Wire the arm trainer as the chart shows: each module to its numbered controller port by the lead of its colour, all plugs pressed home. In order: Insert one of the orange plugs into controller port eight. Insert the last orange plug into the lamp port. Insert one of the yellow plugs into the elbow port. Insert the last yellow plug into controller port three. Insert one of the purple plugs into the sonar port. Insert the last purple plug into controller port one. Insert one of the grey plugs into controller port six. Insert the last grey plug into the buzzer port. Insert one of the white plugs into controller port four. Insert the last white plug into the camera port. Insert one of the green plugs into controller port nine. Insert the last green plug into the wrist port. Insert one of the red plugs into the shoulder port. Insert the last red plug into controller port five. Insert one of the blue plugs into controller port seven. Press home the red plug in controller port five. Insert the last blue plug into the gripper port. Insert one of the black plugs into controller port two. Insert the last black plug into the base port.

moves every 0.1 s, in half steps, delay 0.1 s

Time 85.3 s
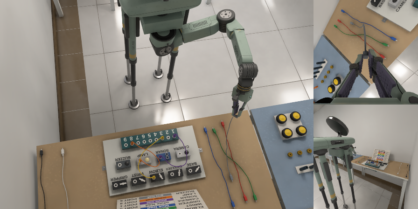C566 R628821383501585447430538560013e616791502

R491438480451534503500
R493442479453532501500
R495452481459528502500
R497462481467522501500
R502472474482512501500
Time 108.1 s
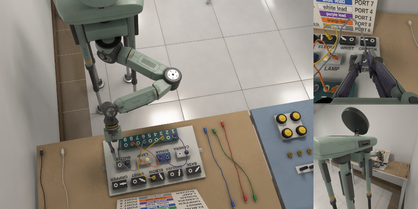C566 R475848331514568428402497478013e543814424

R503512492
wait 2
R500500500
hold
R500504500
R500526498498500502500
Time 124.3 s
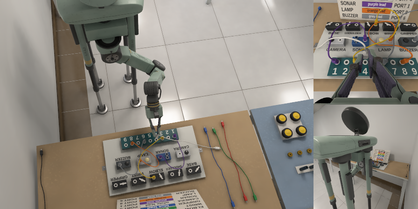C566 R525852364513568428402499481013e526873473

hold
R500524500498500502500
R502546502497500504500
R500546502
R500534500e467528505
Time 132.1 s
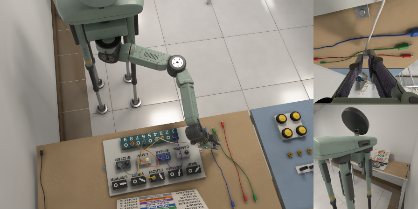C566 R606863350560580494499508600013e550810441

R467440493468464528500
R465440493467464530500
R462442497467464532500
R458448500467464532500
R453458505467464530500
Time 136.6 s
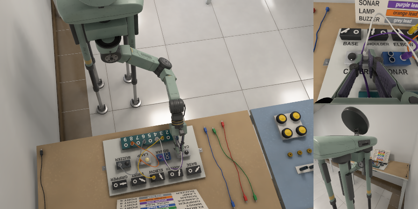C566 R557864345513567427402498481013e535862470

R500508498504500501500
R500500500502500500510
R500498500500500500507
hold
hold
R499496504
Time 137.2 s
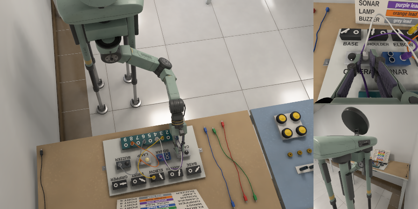C566 R557864345513567427402498481020e535862470

R497478520502500500500
R495456538504500501500
R491434549506500501500
R491420551508500501500
R492406541
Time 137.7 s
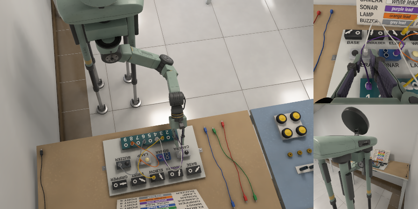C566 R556853353513569429402498481020e537858474

R494402525504500501500
R497412510
R498426502
R498456498
hold
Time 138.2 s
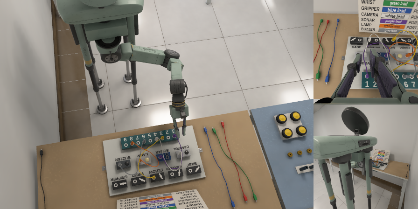C566 R555831358513571430402499480020e545843473

hold
hold
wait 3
R502502500
hold
hold
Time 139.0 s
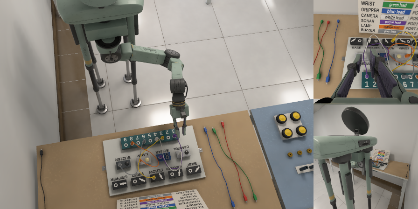C566 R555831358513571430402499480020e546842473

hold
B500501500
B500505500
B500510500
B501515500
B501519500
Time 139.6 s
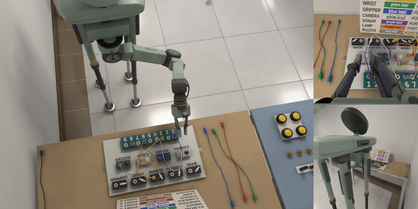C566 R558831359513571430402499480020e548842473

R500500500 B501524500
B501528500
B502532500
B502535500
B502538500
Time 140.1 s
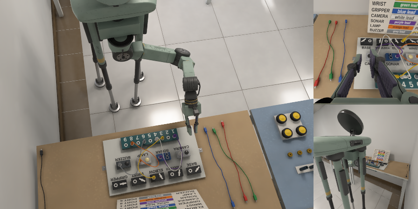C566 R572831361513571430402499480020e561842476

B501541500
B501542500
B502543500
B502543500
B502544501
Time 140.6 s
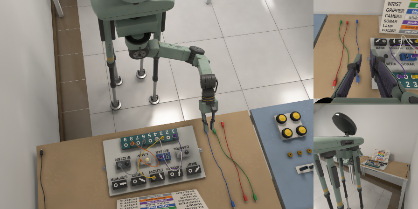C566 R594831366513571430402499480020e582842480

B502543501
B502542500
B501539500
B501538500
B502534500
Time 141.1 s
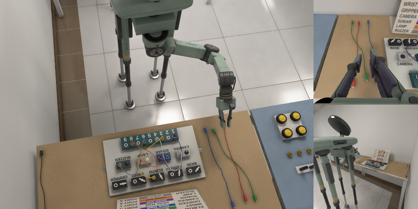C566 R616831370513571430402499480020e604842484

B502530500
B501527500
B501523500
B501519500
B500513500
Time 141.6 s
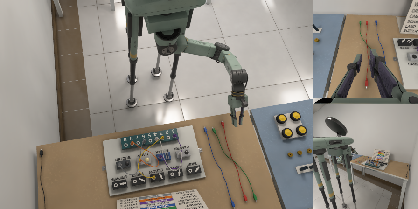C566 R630831373513571430402498480020e620842487

B500508500
hold
hold
hold
hold
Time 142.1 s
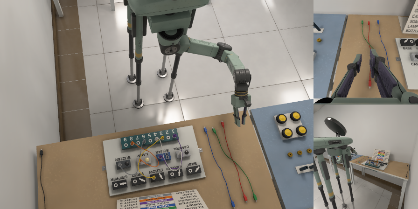C566 R633831373513571430402499480020e624842488

hold
hold
hold
R494510499514498504510
R486522500527496510500
R478532497538494514500
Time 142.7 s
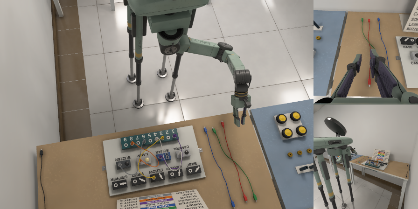C566 R632832373512575435402498479024e625841487

R478536499546494515500
R474538498552494516500e519424440
R472540500554492518500e516402446
R472540500554492518500e509390441
R472540500556492518500
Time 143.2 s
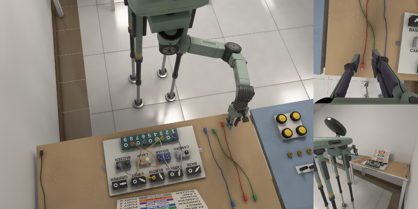C566 R626843373502597475404494471030e629822473

R472540500554492518500e488398419
R472542500554492518500e479398420
R476534500554492516500e467424408
R472536500554492518500e457452393
R474538498552492518500e451476396
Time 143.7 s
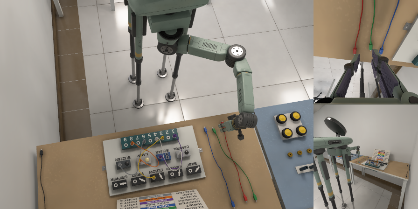C566 R618853373485596525408496462030e625798451

R476532498546494515500e450498400
R480526499539496512500e454512416
R484522500529496508500e463518438
R490512499518496505500e476512460
R496506499508498503500e487502480
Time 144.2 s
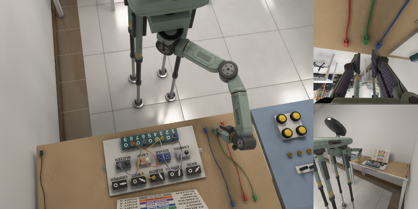C566 R613861373472578556410500456030e613797427

hold
hold
hold
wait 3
R498498500
hold
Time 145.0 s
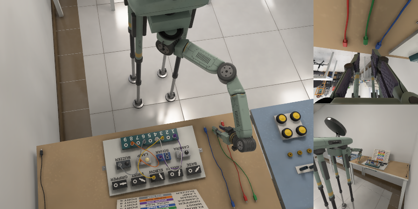C566 R612861373471577557411500455030e611798425

hold
hold
R500522500504504503500
R502542500505508505500e485524476
R500552498505508507500
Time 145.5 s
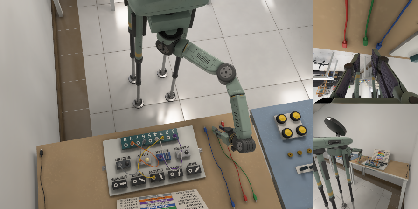C566 R612864373471575559410499457030e611799424

R500548498503506505500
R500538500502504502500
R500526500
R500514500
hold
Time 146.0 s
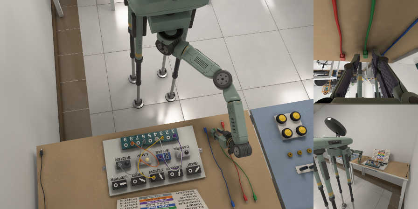C566 R612873373471573562408497460030e608806420

hold
R500504500500500500470
hold
hold
hold
hold
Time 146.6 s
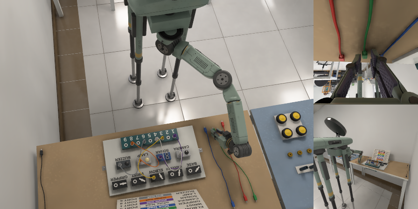C566 R612874372471573562408496460021e608806419

hold
hold
hold
hold
hold
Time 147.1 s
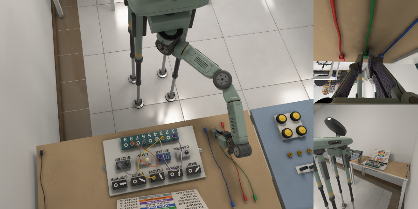C566 R612874372471573562408497460013e608806419

R502482502494504497500
R503458505488510496500
R503440507478518497500
R503438507470524498500
R505438509462530494500
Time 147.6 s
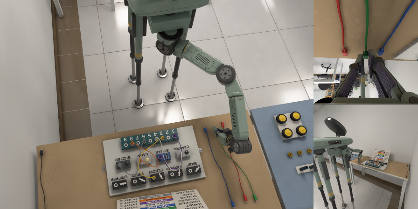C566 R613867373477579557405496468013e612798425

R507442509456534494500
R504442511454536493500
R504444511454538495500e529450603
R505444509454538495500e533482606
R505444509454538495500e535512606
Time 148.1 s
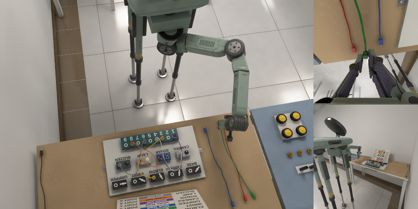C566 R614851376497596526400496501013e620778449

R505444509454536493500e527514607
R505442509453538493500e519510608
R505442509454538493500
R505444509456536494500
R503442508454538495500
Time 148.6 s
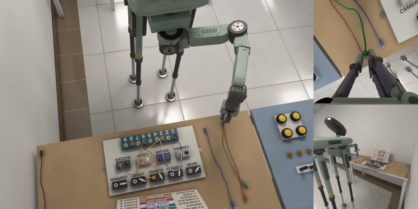C566 R615835378505598483407511535013e626780478

R503442508454538495500
R503440507453538493500
R504442503453538493500
R505444495454538493500
R506444489454538495500
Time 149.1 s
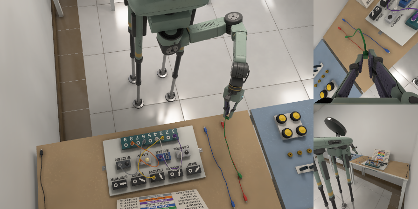C566 R616819380498582443425536555013e626794501

R506444485456536496500
R507448483458534494500
R502458484464528495500
R504464484470524496500
R509472477482514497500
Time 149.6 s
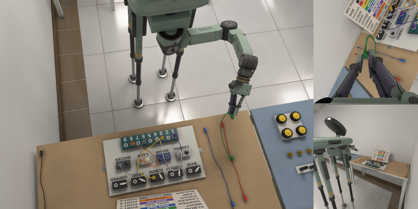C566 R617805377479556420445562557013e627815505

R514480472
R509490479
hold
hold
hold
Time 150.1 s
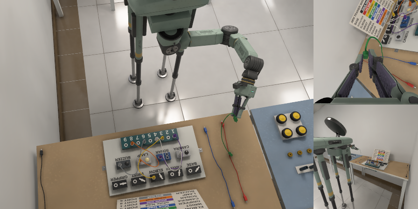C566 R619801372475550417450566555013e628818499

hold
R511490477
R525478455
R528468446
R528460449
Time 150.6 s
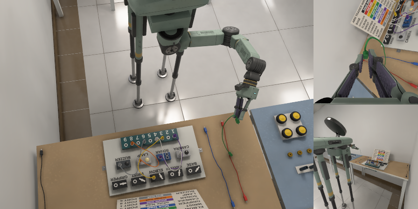C566 R622799367475550417450566555013e629815495

R520446460
R508438473
R486428486
R460420496
R431418502
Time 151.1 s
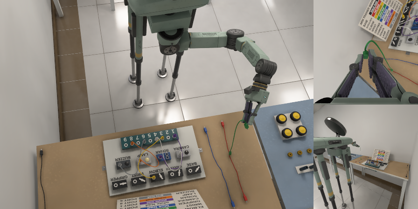C566 R625784358475550417450566555013e630804483

R411420503
R397422501
R387422502
R383430501
R383440501
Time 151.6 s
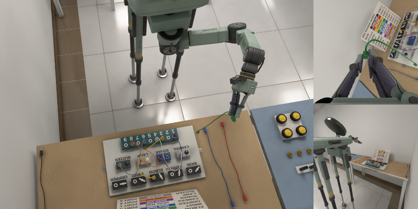C566 R601763359476550417449566555013e627786481

R375452496
R370466493
R366478488e480462446
R367484486e484484417
R367488484e479494394
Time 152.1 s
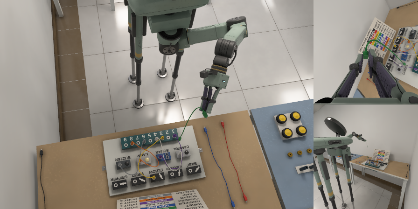C566 R567751357476550417449566555013e621770473

R363488484e470498376
R361492482e458506362
R363496480e440504360
R364502474e427506366
R367506470e412508372
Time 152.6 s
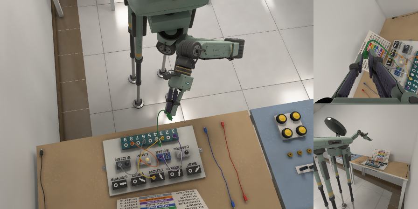C566 R531749353475550417450566555013e611769440

R369512467e402512382
R370514465e397506400
R368516464e391506413
R366516464e382512420
R368522462e383516432
